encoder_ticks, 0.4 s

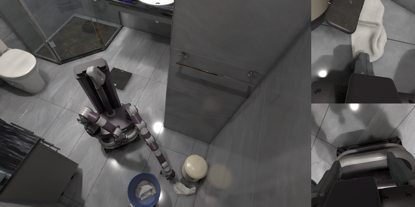R joints -42 -6 22 109 0 55 42, 286 15 388, 0 0 -100, 0 -100 0, 94. L joints 13 112 -7 21 -3 4 34, 741 345 22, 74 17 -64, 51 -77 38, 0. Torso joints 14. Camera 878 92 1950, -46 19 -87, 39 92 0
1570,1983,2297,3285,2047,2675,2527,94,2194,3325,1973,2285,2010,2088,2430,0,14

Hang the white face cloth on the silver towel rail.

1570,1984,2297,3284,2047,2676,2527,94,2195,3207,2040,2396,2032,2116,2409,0,14
